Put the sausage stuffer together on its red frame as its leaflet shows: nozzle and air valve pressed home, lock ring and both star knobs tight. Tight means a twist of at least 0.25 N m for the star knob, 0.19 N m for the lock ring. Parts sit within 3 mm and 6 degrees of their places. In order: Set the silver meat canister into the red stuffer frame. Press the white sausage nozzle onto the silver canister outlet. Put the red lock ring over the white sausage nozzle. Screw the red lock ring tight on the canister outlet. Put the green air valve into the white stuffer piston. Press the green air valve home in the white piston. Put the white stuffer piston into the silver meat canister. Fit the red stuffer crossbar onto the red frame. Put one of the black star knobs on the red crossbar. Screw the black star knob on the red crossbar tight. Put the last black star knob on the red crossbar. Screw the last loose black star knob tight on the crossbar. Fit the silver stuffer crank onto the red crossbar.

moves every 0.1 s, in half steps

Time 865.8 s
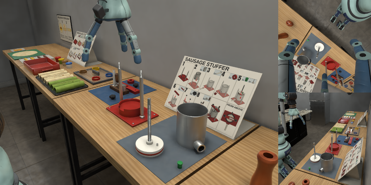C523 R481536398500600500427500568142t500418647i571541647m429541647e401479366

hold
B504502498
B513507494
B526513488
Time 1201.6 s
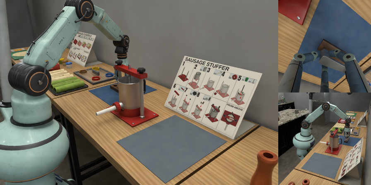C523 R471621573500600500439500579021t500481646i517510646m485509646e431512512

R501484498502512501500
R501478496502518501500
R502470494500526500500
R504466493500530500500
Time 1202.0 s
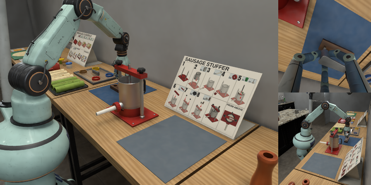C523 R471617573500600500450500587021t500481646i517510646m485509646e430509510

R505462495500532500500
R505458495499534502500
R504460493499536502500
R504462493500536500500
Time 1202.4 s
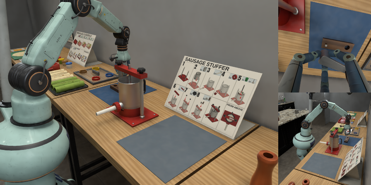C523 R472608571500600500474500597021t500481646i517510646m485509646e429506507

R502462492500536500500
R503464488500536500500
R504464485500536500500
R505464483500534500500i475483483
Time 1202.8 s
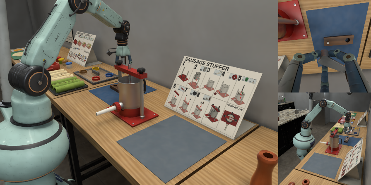C523 R473600569500600500501500600021t500481646i517510646m485509646e428502503

R505466483500534500500
R508470479500536500500
R508470477500536500500
R508470477500536500500
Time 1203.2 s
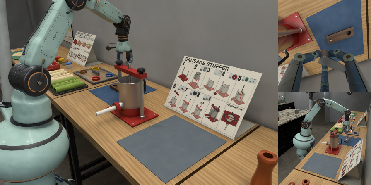C523 R474593565500600500528500596021t500481646i517510646m485509646e426499499

R508470479500534500500
R508472479500534500500
R508472479500534500500
R510470478500536500500
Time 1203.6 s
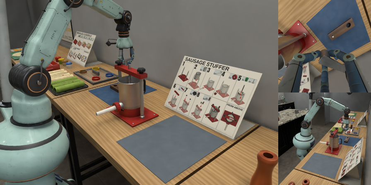C523 R476587560501600500551500586021t500481646i517510646m485509646e425496495

R510468478500536500500
R510468478500536500500m523487485
R508470477500536500500
R509472476500536500500
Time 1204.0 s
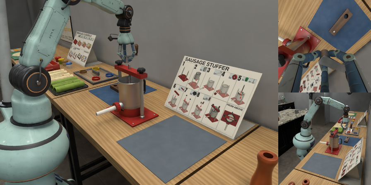C523 R479581555500600500573500568021t500481646i517510646m485509646e424494491

R508474473500534500500
R507478475500532500500
R504488485500520500500
R502494494
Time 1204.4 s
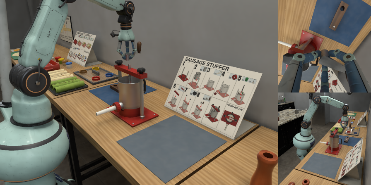C523 R480576551500600500586500551021t500481646i517510646m485509646e423492488

hold
hold
R502494486500516500500
R506486471500530500500
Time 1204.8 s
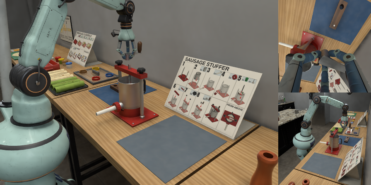C523 R480575548500600500590500544021t500481646i517510646m485509646e423491487

R508482463500536500500
R507484460500536500500
R507484462498534499500
R508482465499534498500
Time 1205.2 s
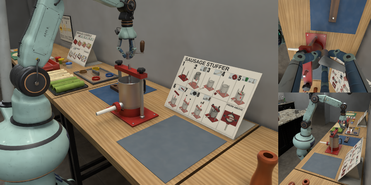C523 R482572540500600500598500519021t500481646i517510646m485509646e421489483

R508482465500536500500t501519490i475482482
R508482465500536500500
R507482467500536500500
R507484467498534499500
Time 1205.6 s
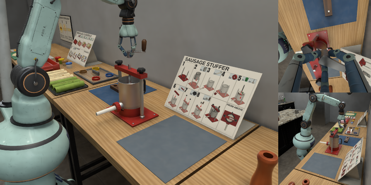C523 R484568533500600500600500491021t500481646i517510646m485509646e419487479

R508486465498536499500
R506486464500536500500
R506488464500536500500
R504488466500534500500
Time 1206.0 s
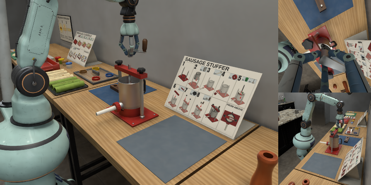C523 R486565525500600500594500465021t500481646i517510646m485509646e417485475

R501492467498534499500
R499496466499534498500
R497500466499536498500
R495502467500536500500
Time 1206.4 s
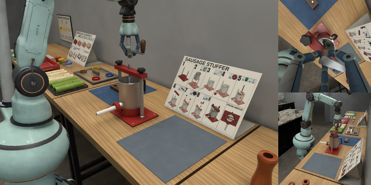C523 R486565519500600499583499444021t500481646i517510646m485509646e414484472

R497504468500534500500
R498506470500532500500
R499506475498528499500
R497506480498522499500
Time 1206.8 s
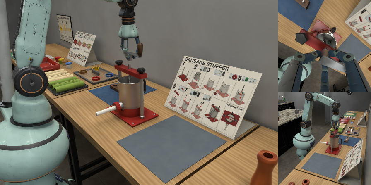C523 R485566512500600500567500426021t500481646i517510646m485509646e412483470

R498506485500514500500
R499506489500508500500t501520490i474483481m522486485
hold
hold
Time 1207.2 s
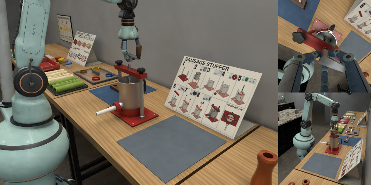C523 R485567510500600500562500421021t500481646i517510646m485509646e412482469

hold
R498504499499500498500
R499508498495500496500
R497508497495500496500
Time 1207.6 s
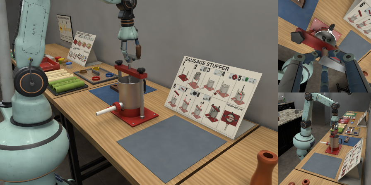C523 R485568510502600498562497421021t500481646i517510646m485509646e411482469

R497508497495500496500
hold
R498502501
R499502502
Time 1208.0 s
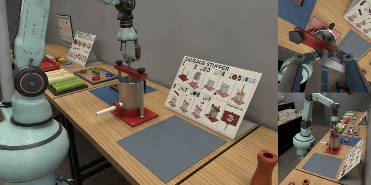C523 R484570509503600496562495422021t500481646i517510646m485509646e411482469

hold
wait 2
R498500499
R498502499502500501500
R500504500
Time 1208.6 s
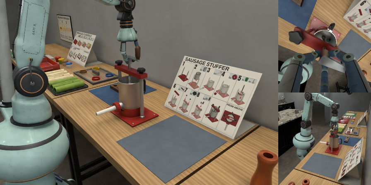C523 R484570509503600496562496421021t500481646i517510646m485509646e411482469

R501504498
R501504498
R500504500
R500506500
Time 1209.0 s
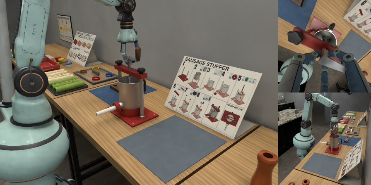C523 R484571509502600497562496421021t500481646i517510646m485509646e411482469

R499504502
R499504502
R500504500
R498504499
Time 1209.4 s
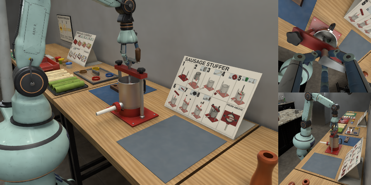C523 R484572509502600497562496421021t500481646i517510646m485509646e412483469

R498506499t501520490i474482481m522486486
R500506500t501520490
R501508498t501520490
R501508498
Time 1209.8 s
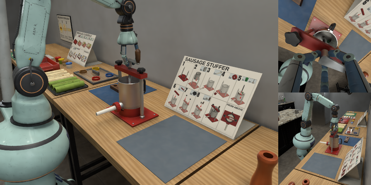C523 R484574509503600497562496421021t500481646i517510646m485509646e412483469

R500506500
R500506500
R500506500
R500506500
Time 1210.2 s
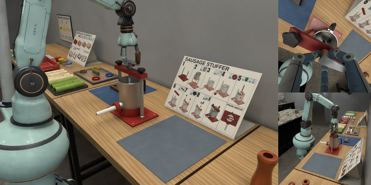C523 R484575509502600497562496421021t500481646i517510646m485509646e412483470

R500504500
R500504500
R500504500
R500504500t501520490m521487486
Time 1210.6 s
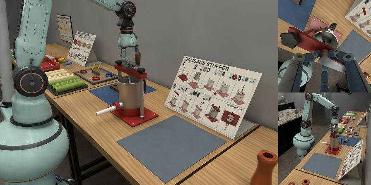C523 R484576509502600497562496421021t500481646i517510646m485509646e413483470

R500504500
R500504500
R500504500
R500506500t501520489m522487486
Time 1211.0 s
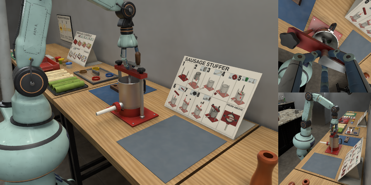C523 R484577509503600497562496421021t500481646i517510646m485509646e413483470

R500500500t501520489
Rt501520489
Rt501520489
Rt501520490
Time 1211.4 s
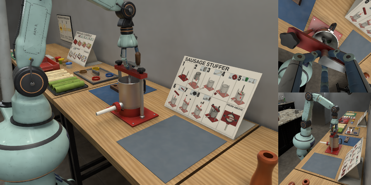C523 R484577509503600497562496421021t500481646i517510646m485509646e413483470

Rt501520490
hold
Rt501511495i486490492m511493494
Rt500500499i499500500m501500500
Rt500498500i502501500m498501500
Rt500496500i503502500m497502500
Rt500490500i509505500m490506500
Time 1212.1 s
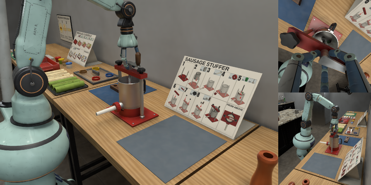C523 R484577509503600497562496421026t500478646i519511646m483510646e413483470

Rt500483500i515508500m483510500
Rt500488500i511506500m487507500
R500500500502500501500m493504500
hold
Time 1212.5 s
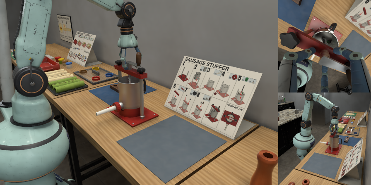C523 R484577509502600497562496421056t500464646i531518646m469518646e413483470

hold
hold
hold
R500492500t500491500i508505500m492505500
R501484498
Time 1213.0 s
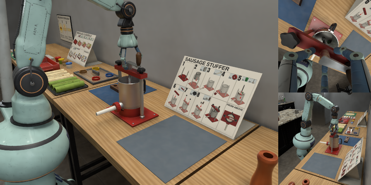C523 R484576509502600498562497421059t500462646i532518646m468518646e413483470

R498470499
R498456501
R498442501
R500432500
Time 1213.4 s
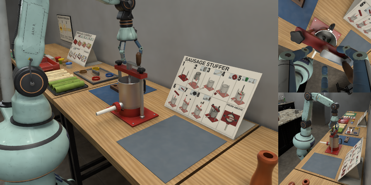C523 R484567509503600498562497421074t500455646i539523646m461523646e410482468

R500422500
R498418501
R496420501
R494424500
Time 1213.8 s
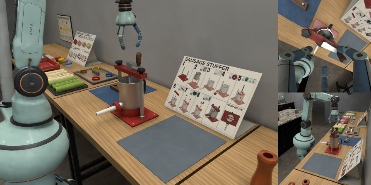C523 R483550509503600498562497421074t500455646i539523646m461523646e407481466

R491424502
R487428502
R489442501
R491452502
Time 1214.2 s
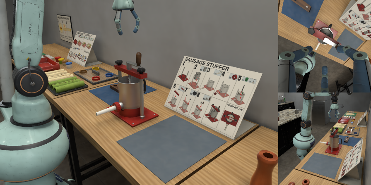C523 R481535510503600498562497421074t500455646i539523646m461523646e406481466

R496466501
R496480499
R498492499
hold
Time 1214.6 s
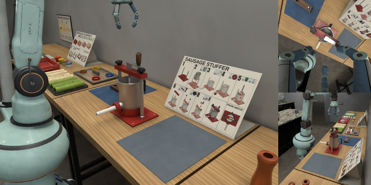C523 R480529510502600498562497421074t500455646i539523646m461523646e406481466

hold
R500500500
hold
hold
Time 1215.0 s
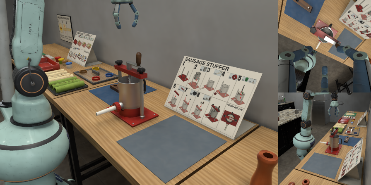C523 R480529510502600498562497421074t500455646i539523646m461523646e406481466

hold
hold
hold
hold
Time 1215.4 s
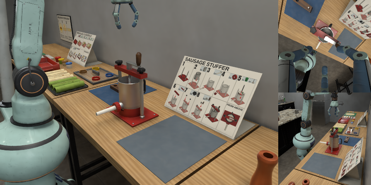C523 R480529510502600498562497421074t500455646i539523646m461523646e406481466

done
